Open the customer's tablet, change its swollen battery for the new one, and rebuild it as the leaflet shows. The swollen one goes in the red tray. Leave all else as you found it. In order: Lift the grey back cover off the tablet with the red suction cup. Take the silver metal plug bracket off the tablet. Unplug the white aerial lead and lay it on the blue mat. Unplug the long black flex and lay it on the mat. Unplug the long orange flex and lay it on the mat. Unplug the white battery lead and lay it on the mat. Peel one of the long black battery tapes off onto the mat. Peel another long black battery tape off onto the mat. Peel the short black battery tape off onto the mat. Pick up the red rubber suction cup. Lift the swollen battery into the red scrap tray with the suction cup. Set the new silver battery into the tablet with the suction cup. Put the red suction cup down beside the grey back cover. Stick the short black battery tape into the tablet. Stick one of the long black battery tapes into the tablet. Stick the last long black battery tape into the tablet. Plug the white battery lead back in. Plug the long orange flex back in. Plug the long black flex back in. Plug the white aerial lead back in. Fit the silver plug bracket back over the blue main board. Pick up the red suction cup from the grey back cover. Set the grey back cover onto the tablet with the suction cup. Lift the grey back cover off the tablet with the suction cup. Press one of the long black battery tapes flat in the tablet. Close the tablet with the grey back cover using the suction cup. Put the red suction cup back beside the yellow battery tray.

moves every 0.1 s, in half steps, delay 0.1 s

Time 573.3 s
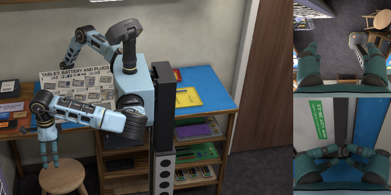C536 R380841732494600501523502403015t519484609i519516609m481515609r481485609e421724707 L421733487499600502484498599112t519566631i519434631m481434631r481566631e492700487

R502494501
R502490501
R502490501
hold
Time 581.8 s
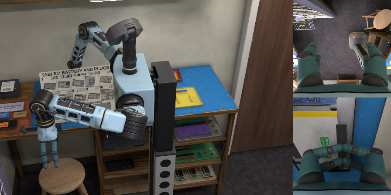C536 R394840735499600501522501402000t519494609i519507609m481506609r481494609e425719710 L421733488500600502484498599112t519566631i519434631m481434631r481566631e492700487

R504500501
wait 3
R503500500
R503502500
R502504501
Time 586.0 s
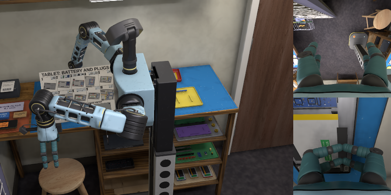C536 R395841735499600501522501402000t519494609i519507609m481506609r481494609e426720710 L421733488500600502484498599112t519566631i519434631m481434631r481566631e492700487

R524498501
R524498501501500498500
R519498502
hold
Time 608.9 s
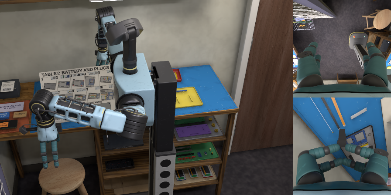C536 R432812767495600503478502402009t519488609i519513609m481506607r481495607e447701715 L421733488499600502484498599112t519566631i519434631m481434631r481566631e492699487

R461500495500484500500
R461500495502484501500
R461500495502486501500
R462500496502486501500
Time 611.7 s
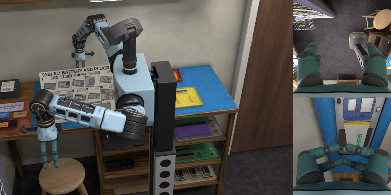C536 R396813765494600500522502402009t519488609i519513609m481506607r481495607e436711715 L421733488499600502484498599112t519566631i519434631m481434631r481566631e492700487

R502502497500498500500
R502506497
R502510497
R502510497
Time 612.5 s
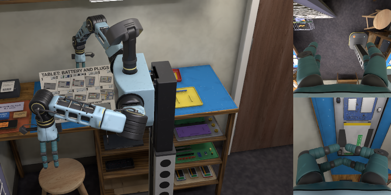C536 R396816764494600501523502403009t519488609i519513609m481506607r481495607e435712715 L421733488499600502484498599112t519566631i519434631m481434631r481566631e492700487

R495508496
R492506497
R491506495
R488504496
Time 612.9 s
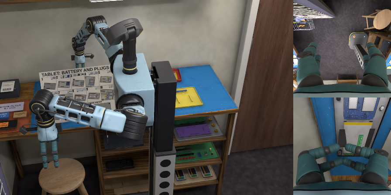C536 R395817764494600501523502403009t519488609i519513609m481506607r481495607e434714715 L421733488499600502484498599112t519566631i519434631m481434631r481566631e492700487

R488504496
R490504497
R490504497
R490504497
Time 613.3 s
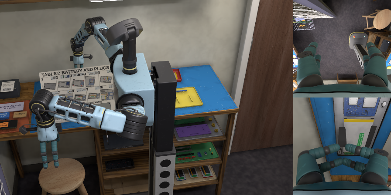C536 R392818763494600501523502403009t519488609i519513609m481506607r481495607e433715715 L421733488499600502484498599112t519566631i519434631m481434631r481566631e492700487

R490504497
R492504497
R494504498
R494502498
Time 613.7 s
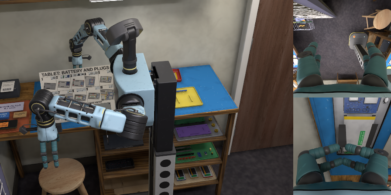C536 R390819763494600501523502403009t519488609i519513609m481506607r481495607e432717715 L421733488499600502484498599112t519566631i519434631m481434631r481566631e492700487

hold
hold
hold
hold
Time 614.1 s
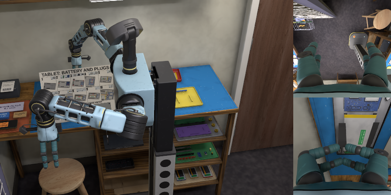C536 R390820763494600501523502403009t519488609i519513609m481506607r481495607e432717715 L421733488499600502484498599112t519566631i519434631m481434631r481566631e492700487

hold
hold
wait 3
R500498497
R497500498
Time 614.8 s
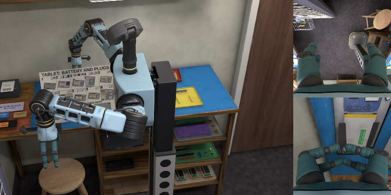C536 R390820763494600501523502403009t519488609i519513609m481506607r481495607e432717715 L421733488499600502484498599112t519566631i519434631m481434631r481566631e492700487

R492500497
R490502497499502502500
R488504496
R488504496
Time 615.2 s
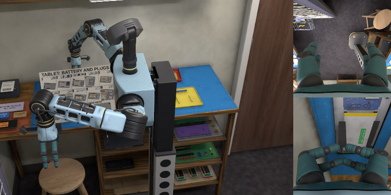C536 R388820762494600500523502403009t519488609i519513609m481506607r481495607e431719715 L421733488499600502484498599112t519566631i519434631m481434631r481566631e492700487

R488504496
R488506496500500500500
R490506497
R490508497
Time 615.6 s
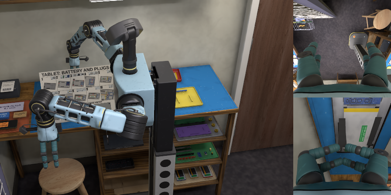C536 R386821762494600500522502403009t519488609i519513609m481506607r481495607e430721714 L421733488499600502484498599112t519566631i519434631m481434631r481566631e492700487

R491506498500500500500
R491506498
R494504498
R494504498
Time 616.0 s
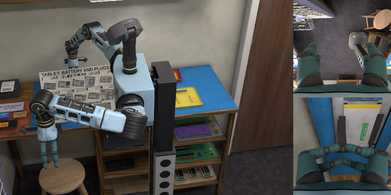C536 R384823762494600500522501403009t519488609i519513609m481506607r481495607e429723714 L421733488499600502484498599112t519566631i519434631m481434631r481566631e492700487

hold
hold
hold
hold
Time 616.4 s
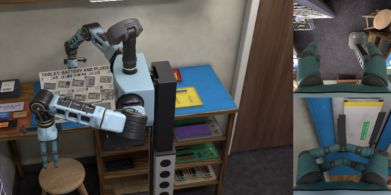C536 R383823762494600500522501403009t519488609i519513609m481506607r481495607e428723714 L421733488499600502484498599112t519566631i519434631m481434631r481566631e492700487

hold
R503496500
R504494501
R506492499500498500500
R508492499
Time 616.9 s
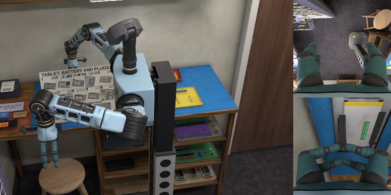C536 R383823762494600500523501403009t519488609i519513609m481506607r481495607e429723714 L421733488500600502484498599112t519566631i519434631m481434631r481566631e492700487

R510494500
R512496501
R510500500
R507502500
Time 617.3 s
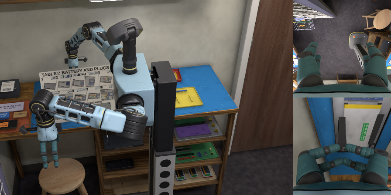C536 R384822762494600500523501403009t519488609i519513609m481506607r481495607e429722714 L421733488499600502484498599112t519566631i519434631m481434631r481566631e492700487

R504504501
R504504501
hold
hold
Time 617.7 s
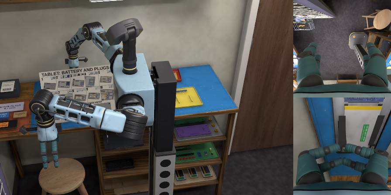C536 R385823762494600500523501403009t519488609i519513609m481506607r481495607e429723714 L421733488500600502484498599112t519566631i519434631m481434631r481566631e492700487

hold
hold
hold
R501500498
R501502498
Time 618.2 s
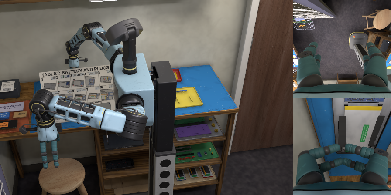C536 R385823762494600500523501403009t519488609i519513609m481506607r481495607e429723714 L421733488499600502484498599112t519566631i519434631m481434631r481566631e492700487

R501504498
R503504500
R503504500
R503504500
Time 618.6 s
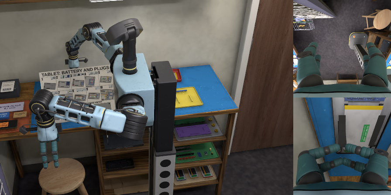C536 R385824762494600500523501403009t519488609i519513609m481506607r481495607e429723715 L421733488499600502484498599112t519566631i519434631m481434631r481566631e492700487

hold
hold
hold
hold
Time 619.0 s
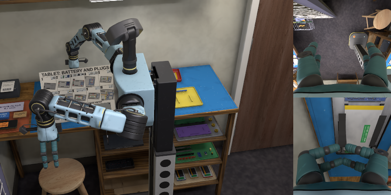C536 R385825762494600500523501403009t519488609i519513609m481506607r481495607e429724715 L421733488499600502484498599112t519566631i519434631m481434631r481566631e492700487

hold
R501498498502500501500
R498498499
R497500498
R497502498
R497502498
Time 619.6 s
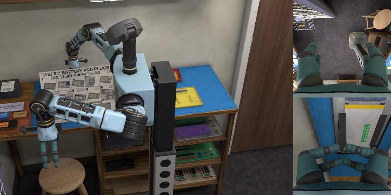C536 R384825762494600501523502403009t519488609i519513609m481506607r481495607e429724714 L421733488499600502484498599112t519566631i519434631m481434631r481566631e492700487

R494502498
R496504499
R497504498
R497504498
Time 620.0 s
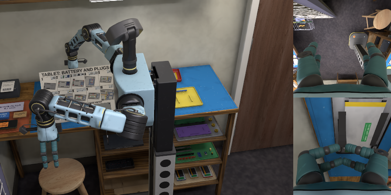C536 R383826762494600501523502403009t519488609i519513609m481506607r481495607e428725714 L421733488499600502484498599112t519566631i519434631m481434631r481566631e492700487

R497504498
R498504499
hold
R501502498
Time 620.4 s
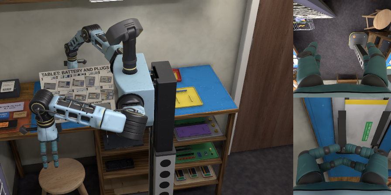C536 R383827762494600501523502403009t519488609i519513609m481506607r481495607e428726714 L421733488499600502484498599112t519566631i519434631m481434631r481566631e492700487

R501500498
hold
hold
hold
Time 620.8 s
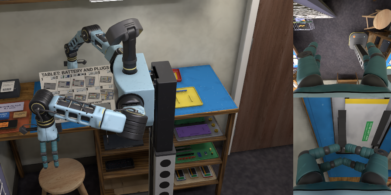C536 R382827762494600501523502403009t519488609i519513609m481506607r481495607e428726714 L421733488499600502484498599112t519566631i519434631m481434631r481566631e492700487

hold
R500500497
R498504499
R497506498
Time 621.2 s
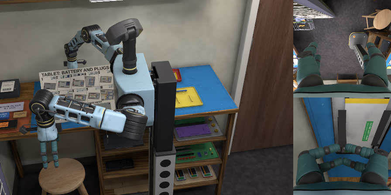C536 R382827761494600501523502403009t519488609i519513609m481506607r481495607e428727714 L421733488499600502484498599112t519566631i519434631m481434631r481566631e492700487

R497508498
R497508498t500505497i500490493e504516508
R495508496498498499500e519520517
R497506498e534524528
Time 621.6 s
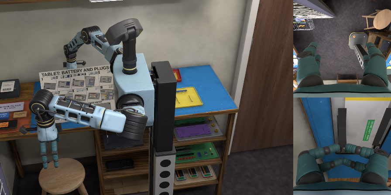C536 R381829761494600500524501403009t519488609i519513609m481506607r481495607e428729715 L421733488500600502484498599112t519566631i519434631m481434631r481566631e492700487

R498502499500500500500e535520527
Re525512520
R500498500
R501498498502500501500
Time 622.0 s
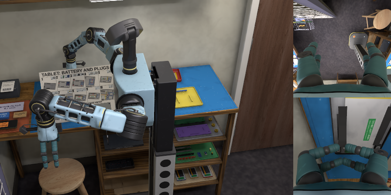C536 R381829761494600500524502403009t519488610i519513609m481506607r481495607e433732718 L421733488499600502484498599112t519566631i519434631m481434631r481566631e492699486

R501500498
hold
hold
hold
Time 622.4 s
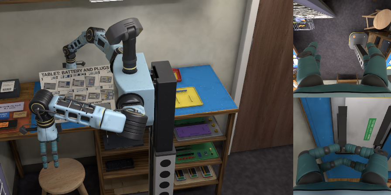C536 R380830761494600501524502403009t519488610i519513609m481506607r481495607e433732718 L421733488500600502484498599112t519566631i519434631m481434631r481566631e492699486

Re500502500 L503500500e498504503
R503496500 L503506500e498508503
Re504504501 L503514500e499516502
Re506506502 L504522498e499522502
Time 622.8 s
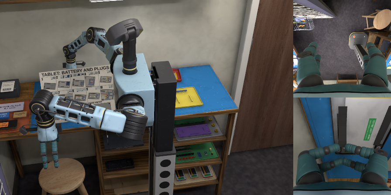C536 R380829761494600501524502403009t519488610i519513609m481506607r481495607e433732719 L421734488499600502484498599112t519566631i519434631m481434631r481566631e492700487

Re508508503 L504530498e498530499
Re510512503 L504538498e497538500
Re513514503 L503544500e497544500
Re513516503 L503550500e499548502
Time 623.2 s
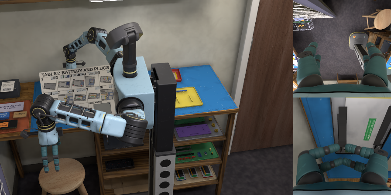C536 R380829761494600501524502403009t519488610i519513609m481506607r481495607e435733719 L421739488500600502484498599112t519566631i519434631m481434631r481566631e492706486

Re513516500 L503552500e499550502
Re511518499 L503552500e499552502
Re510520497 L502552497e497554500
Re510520497 L502550497e497552500
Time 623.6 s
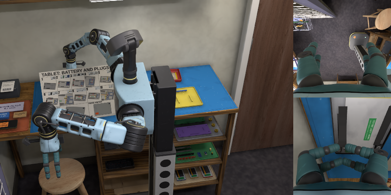C536 R380829761494600501524502403009t519488610i519513609m481506607r481495607e437736719 L421748488500600502484498599112t519566631i519434631m481434631r481566631e492715487

Re508520496 L502546497e497548500
Re506518495 L503542500e499540502
Re504516495 L503534500e499534502
R503500500 L503526500e500526500
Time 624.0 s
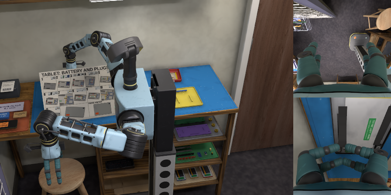C536 R380829761494600501524502403009t519488610i519513609m481506607r481495607e439739719 L421756488500600502484498599112t519566631i519434631m481434631r481566631e492722487

L503518500e498518499
Rt500506495i500491493
hold
hold
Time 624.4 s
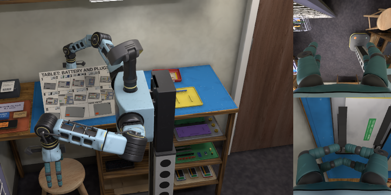C536 R380829761494600501524502403009t519488609i519513609m481506607r481495607e439740719 L421758488499600502484498599112t519566631i519434631m481434631r481566631e492725487

R504496498
R506494499
R508490499
R510488500
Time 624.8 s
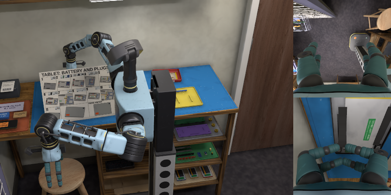C536 R381829761494600501524502403009t519488609i519513609m481506607r481495607e440739719 L421758488500600502484498599112t519566631i519434631m481434631r481566631e492725487

R510486500
R510486500498502499500
R512486501
R512486501
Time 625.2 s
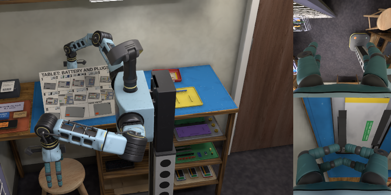C536 R382827761494600500523502403009t519488609i519513609m481506607r481495607e441738719 L421758488499600502484498599112t519566631i519434631m481434631r481566631e492725487

R512486501500500500500
R510488500
R510490500
R509492502
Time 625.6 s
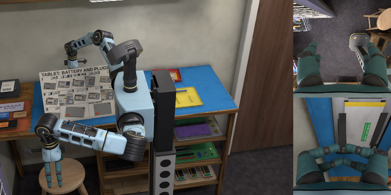C536 R384825762494600500523501403009t519488609i519513609m481506607r481495607e442736719 L421758488500600502484498599112t519566631i519434631m481434631r481566631e492725487

R506496502
R504500501
R503504500
R501504498
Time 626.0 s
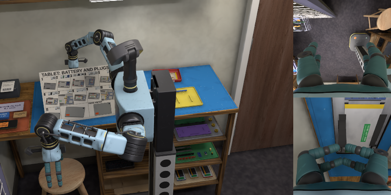C536 R384825762494600500523501403009t519488609i519513609m481506607r481495607e442736719 L421758488499600502484498599112t519566631i519434631m481434631r481566631e492725487

R501504498
hold
hold
hold
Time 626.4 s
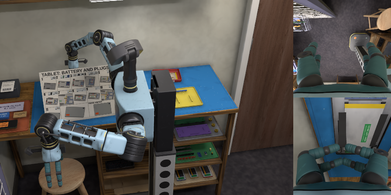C536 R384826762494600500523501403009t519488609i519513609m481506607r481495607e442737719 L421758488499600502484498599112t519566631i519434631m481434631r481566631e492725487

hold
R500498500
R498498499
R498500499500500503500
R498502499
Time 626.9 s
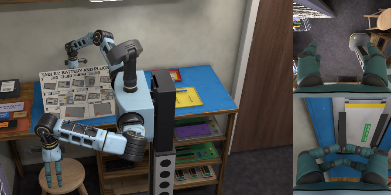C536 R384826762494600500523502403009t519488609i519513609m481506607r481495607e442737719 L421758488499600502484498599112t519566631i519434631m481434631r481566631e492725487

R498504499
R496506499
R496506499
R497506498
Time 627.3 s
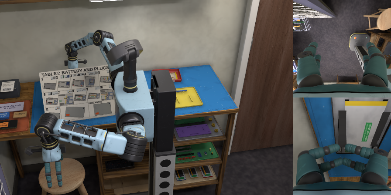C536 R383826762493600500523502403009t519488609i519513609m481506607r481495607e442738719 L421758488499600502484498599112t519566631i519434631m481434631r481566631e492725487

R498506499
R498504499
R498504499
R497504498
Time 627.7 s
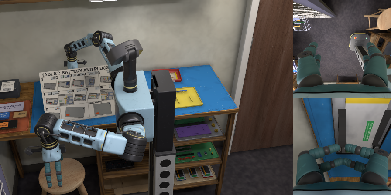C536 R382828762493600500523502403009t519488609i519513609m481506607r481495607e441739719 L421758488499600502484498599112t519566631i519434631m481434631r481566631e492725487

R497506498
hold
R498504499
hold
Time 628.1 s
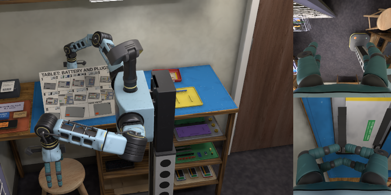C536 R381829762493600500523502403009t519488609i519513609m481506607r481495607e440740719 L421758488499600502484498599112t519566631i519434631m481434631r481566631e492725487

R501502498
hold
hold
hold
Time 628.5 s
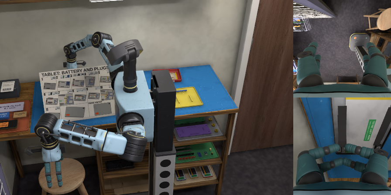C536 R381829762493600500523502403009t519488609i519513609m481506607r481495607e440740719 L421758488499600502484498599112t519566631i519434631m481434631r481566631e492725487

hold
R501498498
R498500499
R498502499
